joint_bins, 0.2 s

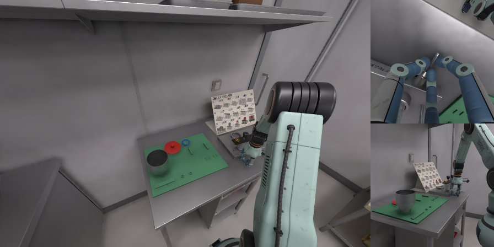R joints 54 31 107 10 38 -141, 268 -389 25, 0 0 -100, 18 98 0, 10, tips 0 -13 149, 12 6 149, -12 5 148. Torso joints 280. Base. Camera 48 168 665, 70 -39 -60, -49 -87 0

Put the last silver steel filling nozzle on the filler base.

128 128 128 128 128 128 15 128 122 130 128 132 129 130 132 128 128 128 128 128
